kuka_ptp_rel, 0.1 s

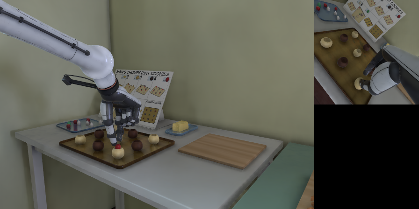R joints 9 -17 130 15 40 -51, 507 7 72, 0 0 -100, 96 26 0, 8, tips 21 45 177, 23 84 178, 10 64 89, -15 61 79, -31 59 72. Torso joints 320. Base. Camera -85 -568 343, 81 56 -19, 57 -82 -1

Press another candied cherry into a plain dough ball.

PTP_REL {A1 -2.81, A2 1.43, A3 -1.78, A4 -1.58, A5 -0.33, A6 2.83}
GRIP(16.8)
SET_thumb({thumb_x 0.9, thumb_y 1.3, thumb_z 0.0})
SET_middle({middle_x 0.0, middle_y 1.0, middle_z 0.0})
SET_little({little_x -1.0, little_y 0.0, little_z -1.0})
